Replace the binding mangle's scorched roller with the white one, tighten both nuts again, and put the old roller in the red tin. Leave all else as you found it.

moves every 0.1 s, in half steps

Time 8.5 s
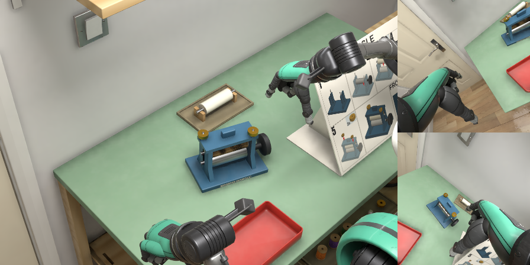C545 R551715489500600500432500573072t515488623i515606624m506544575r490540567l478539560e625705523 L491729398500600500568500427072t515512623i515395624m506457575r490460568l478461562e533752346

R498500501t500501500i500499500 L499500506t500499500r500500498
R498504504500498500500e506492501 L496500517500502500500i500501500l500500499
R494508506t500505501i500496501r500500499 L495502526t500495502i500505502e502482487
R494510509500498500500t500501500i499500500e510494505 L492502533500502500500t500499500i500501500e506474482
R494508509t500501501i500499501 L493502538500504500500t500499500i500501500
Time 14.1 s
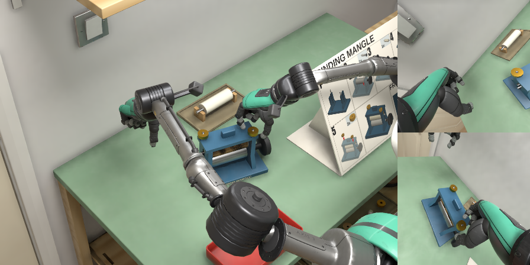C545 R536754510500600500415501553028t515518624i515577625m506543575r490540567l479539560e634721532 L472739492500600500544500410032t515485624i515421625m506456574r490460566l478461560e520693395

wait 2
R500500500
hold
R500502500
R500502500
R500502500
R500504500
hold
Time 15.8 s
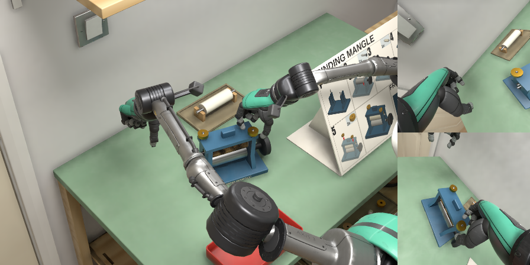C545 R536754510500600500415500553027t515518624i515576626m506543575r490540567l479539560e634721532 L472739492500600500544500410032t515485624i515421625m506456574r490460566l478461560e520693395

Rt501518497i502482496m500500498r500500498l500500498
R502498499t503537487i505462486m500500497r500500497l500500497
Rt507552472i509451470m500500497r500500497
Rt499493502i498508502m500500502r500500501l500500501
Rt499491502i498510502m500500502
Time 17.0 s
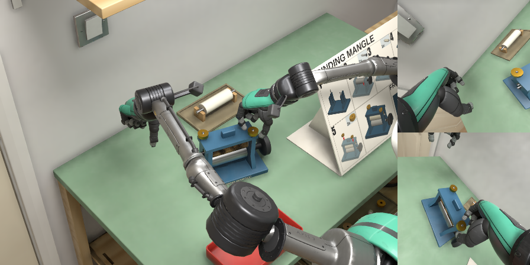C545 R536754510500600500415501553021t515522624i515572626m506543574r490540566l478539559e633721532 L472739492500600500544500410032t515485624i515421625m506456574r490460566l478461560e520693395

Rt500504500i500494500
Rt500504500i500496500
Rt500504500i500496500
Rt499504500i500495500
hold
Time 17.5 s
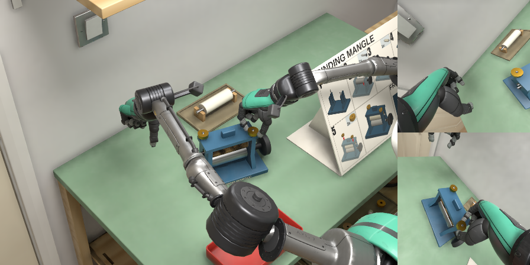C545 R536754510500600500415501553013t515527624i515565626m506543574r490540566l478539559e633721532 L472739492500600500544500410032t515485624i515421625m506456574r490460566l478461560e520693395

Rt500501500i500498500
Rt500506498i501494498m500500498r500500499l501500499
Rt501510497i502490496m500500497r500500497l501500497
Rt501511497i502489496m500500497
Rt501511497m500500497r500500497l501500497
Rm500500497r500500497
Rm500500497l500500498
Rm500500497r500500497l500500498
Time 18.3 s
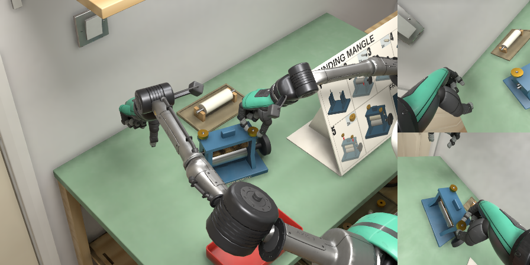C545 R536754510501600500415501553011t516528624i515564625m507544568r490540561l479539555e634721532 L472739492500600500544500410032t515485624i515421625m506456574r490460566l478461560e520693395

hold
Rm500500497r500501497l500501498
hold
Rm500500497l500501498
Rm500501498r499501499l500501499
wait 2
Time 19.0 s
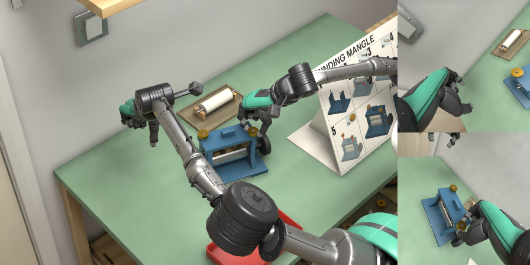C545 R536754510501600500415501553012t516528624i515564625m507545563r490542556l478542551e634721532 L472739492500600500544500410032t515485624i515421625m506456574r490460566l478461560e520693395

Rm500501499r500501499l500501499
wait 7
Rt500508498i501493498r500501500
Rt500502500i500498500r500501500
Rt500499500i500501500r500499500
Rt500499500i500501500r500499500
Rt500498500i500502500
Rt500498500i500502500
Rt500497500i500503500
Ri500503500m500499503r500499502l500499502
Rt500498500i500503500m500498507r500499503l500499503
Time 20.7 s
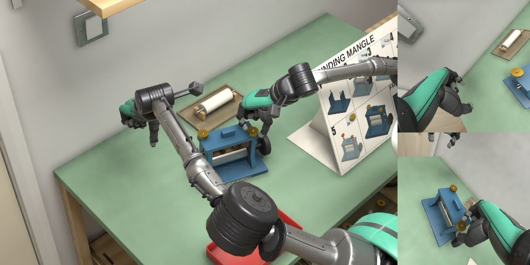C545 R535754510500600500415501553019t515523624i515570625m507545564r490541557l478541552e633721532 L472739492500600500544500410032t515485624i515421625m506456574r490460566l478461560e520693395

Rm500498507r500499507l501498506
Rt500499500i500502500m500499507l501499503
Rm500500505l500500502
Rr500500502l500500502
Rr500500502
Rr500500502
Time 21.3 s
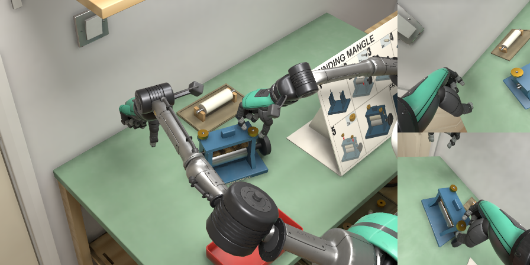C545 R536754510500600500415501553020t515522624i515572625m507543574r490540565l478540557e633721532 L472739492500600500544500410032t515485624i515421625m506456574r490460566l478461560e520693395

Rl500500502
Rr500500501
Rl500499502
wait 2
R500500500500506500500
R500500500500528500500
R502500499500550500500
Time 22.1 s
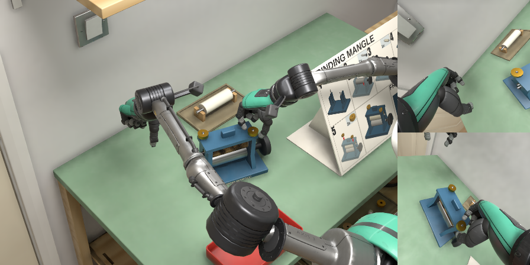C545 R536754510500600499420501560020t515522624i515572625m507543574r490540566l478539560e632720531 L472739492500600500544500410032t515485624i515421625m506456574r490460566l478461560e520693395

R501500497502562499500
R500500500502564499500
R498500501502564499500
R500500500500564500500
R501500497500564500500
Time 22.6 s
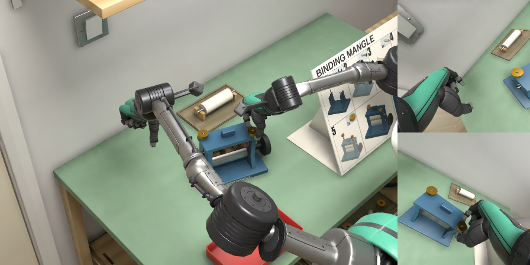C545 R535754510500600499466501594020t515522624i515572625m507543574r490540566l478539560e621717524 L472739492500600500544500410032t515485624i515421625m506456574r490460566l478461560e520693395

R502500499501564497500
R500498500501556497500
R500500500502534499500i499500501
R500500500
hold
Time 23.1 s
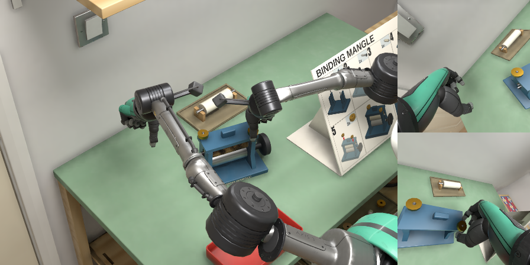C545 R535754510501600500504500600020t515522624i515572626m507543574r490540566l478539560e613717516 L471739492500600500544500410032t515485624i515421625m506456574r490460566l478461560e520693395

Ri500500499
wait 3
Ri500501500
Rt500504500i500496500
Ri500496500
Rt500504500
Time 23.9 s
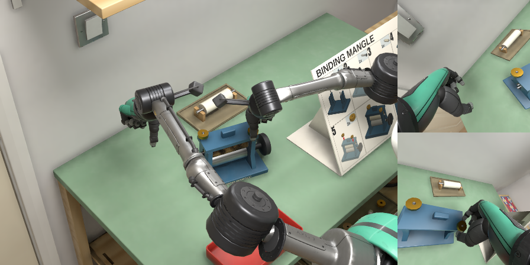C545 R536754510501600500503500600016t515525624i515569625m507543574r490540566l478539560e613717516 L472739492500600500544500410032t515485624i515421625m506456574r490460566l478461560e520693395

Rt500503500i500496500
Rt500503500
Rt500498500i500496500
Rt500498500i500496500
Ri500496500
Rt500504500i500498500
Rt500508498i501495498m500500499r500500498l501500498
Rt501512497i502491497m500500497r500500497
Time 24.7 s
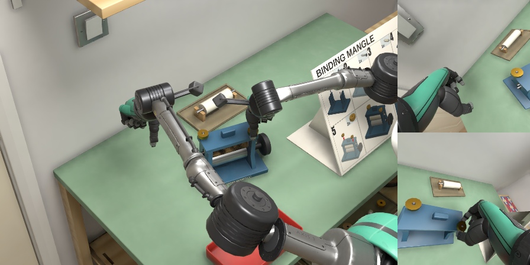C545 R536754510501600500503500600012t515526624i515564625m507543573r490540566l479539560e613717516 L472739492500600500544500410032t515485624i515421625m506456574r490460566l478461560e520693395

Rt501511497i502490497r500500497l501501497
Rt501511498m500500497r500500497
Rm500500497r500500497l501500497
Rm500500497r500500497l500500498
Rm500500497r500500497l500500498
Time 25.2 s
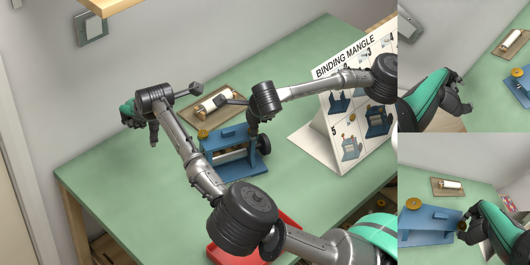C545 R536754510501600500503500600011t515528624i516564625m507543569r490540561l479540555e613717516 L472739492500600500544500410032t515485624i515421625m506456574r490460566l478461560e520693395

Rm500500497r500500497l500500498
hold
Rm500500497r500501498l500501498
hold
hold
Rm500501499r499501499l500501499
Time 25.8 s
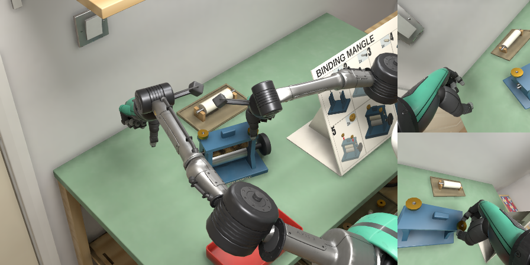C545 R536754510501600500503500600011t515528624i516564625m507544563r490541557l478541552e613717516 L472739492500600500544500410032t515485624i515421625m506456574r490460566l478461560e520693395

hold
hold
Rm500501499r500502499
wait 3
R500498500500498500500
R500498500500486500500
R500498500498474501500
R502498499498470501500
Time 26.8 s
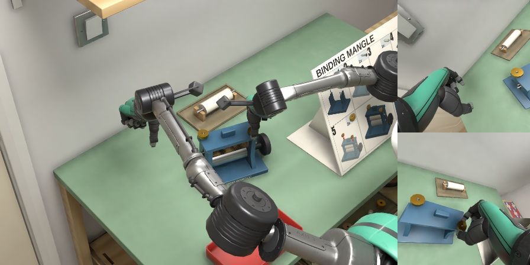C545 R536754510501600499491501600012t515528624i516564625m507545562r490543556l478542551e615717518 L472739492500600500544500410032t515485624i515421625m506456574r490460566l478461560e520693395

R500500500500468500500
R500500500500468500500
R502498499500468500500
R502498499500468500500
R500500500500468500500
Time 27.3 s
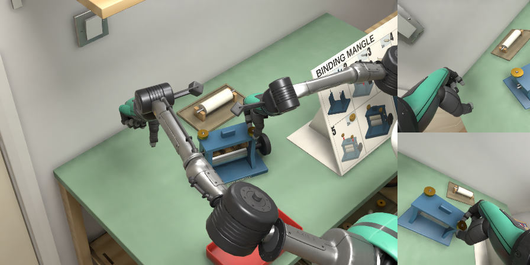C545 R536754510501600500463500593012t516528624i516564625m507545562r490543556l478542551e621716523 L472739492500600500544500410032t515485624i515421625m506456574r490460566l478461560e520693395

R500500500498468501500
R500498500498468501500
R500498500500468500500
R502500499500468500500
R503500501498470501500t498510497
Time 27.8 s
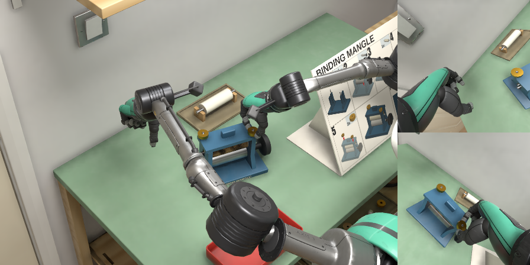C545 R536754510501600500438501578012t516528624i516564625m507545562r490543556l478542551e627717528 L472739492500600500544500410032t515485624i515421625m506456574r490460566l478461560e520693395

R502498499498470501500
R500498500500468500500
R500500500500468500500
R503498501500468500500
R503498501498472501500
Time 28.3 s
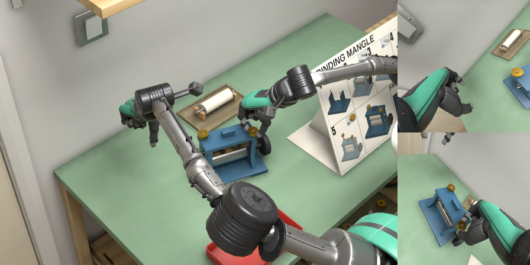C545 R536754510501600500418501557011t515528624i516565625m507545562r490543556l478542551e632719531 L472739492500600500544500410032t515485624i515421625m506456574r490460566l478461560e520693395

R503500501498482501500
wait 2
Rt500506498i501492498
Rt500502500i500498500
Rt500499500i500501500
Rt500499500i500501500
R500500500t500498500i500502500
Rt500497500i500502500
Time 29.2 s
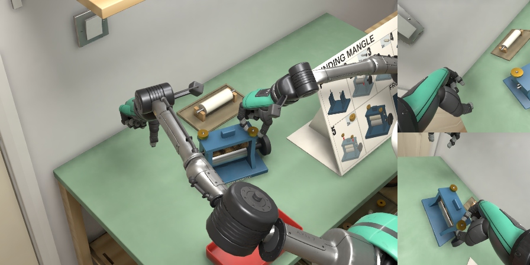C545 R536754510501600499415501553015t515526624i516567625m507545562r490543556l478542551e634720532 L472739492500600500544500410032t515485624i515421625m506456574r490460566l478461560e520693395

Rt500496500i500504500
Ri500505500
hold
Ri500503500
hold
hold
hold
Ri500499500
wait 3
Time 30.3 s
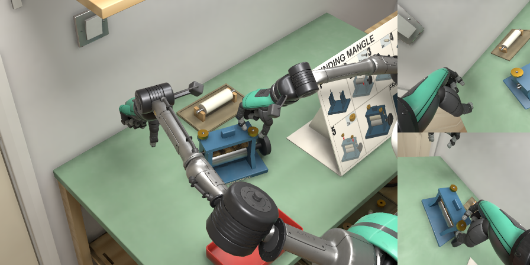C545 R536754510501600499415501553021t515523624i516571625m507545562r490543556l478542551e634720532 L472739492500600500544500410032t515485624i515421625m506456574r490460566l478461560e520693395

R502498499500506500500i500499500
R502500499500528500500
R500500500500550500500m500499502r500499501l500499501
R500498500502562499500m500499505r500499502l500499504
R500500500502564499500i500501500
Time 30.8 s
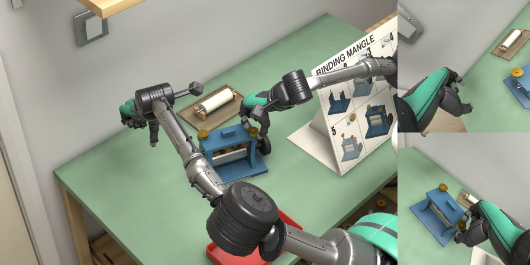C545 R536754510500600499440501580020t515523624i516570625m507544566r490542557l478540554e629718529 L472739492500600500544500410032t515485624i515421625m506456574r490460566l478461560e520693395

R500500500502564499500m500500504r500499502l501499502
R500498500502564499500t500499500m500499504l501499502
R499498498502562499500r500500502l501499502
R499500498500562500500m499500504r500500502
R500500500500558500500l500500502
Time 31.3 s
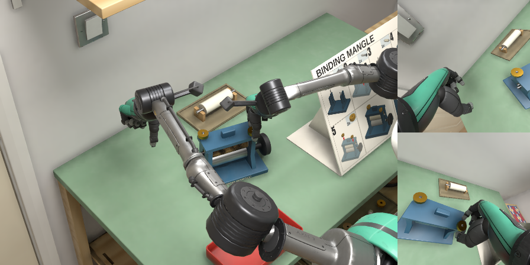C545 R536754510500600499493501600020t515522624i516571625m506543572r490541560l479539557e617716520 L472739492500600500544500410032t515485624i515421625m506456574r490460566l478461560e520693395

R500500500502536499500m500500503r500500502
Ri499500500m500500502r500500502l500500502
Rr500500502
Rr500500502
Rr500500502
hold
R502498499r500499501
Rr500499501
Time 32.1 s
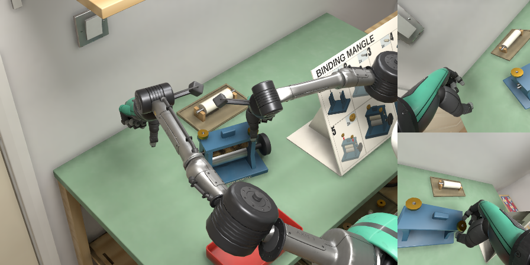C545 R536754510500600500503500600021t515522624i515572625m506543574r490541565l478539559e613716517 L472739492500600500544500410032t515485624i515421625m506456574r490460566l478461560e520693395

Rr500499501
Rl500500501
Rt500502500i500497500r500500501
Rt500504500i500496500
Ri500496500
Rt500503500i500496500
Rt500503500i500496500
Rt500500501i500496500
Rt500499500i500499500
Rt500504499i501495499r500500499l501500499
Rt500509498i501491498m500500497r500500497l501500497
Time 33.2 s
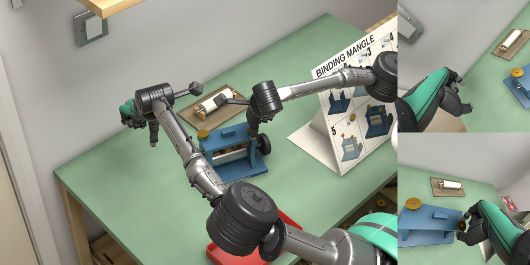C545 R536754510500600500503500600014t515525624i515566626m506543574r490540566l479539560e613716517 L472739492500600500544500410032t515485624i515421625m506456574r490460566l478461560e520693395

Rt501511498i502489497
Ri501490497m500500497r500500497l501500497
Rt501511498i501489497m500500497r500500497l500500497
Rt501511497m500500497r500500497
Rm500500497r500500497l500500498
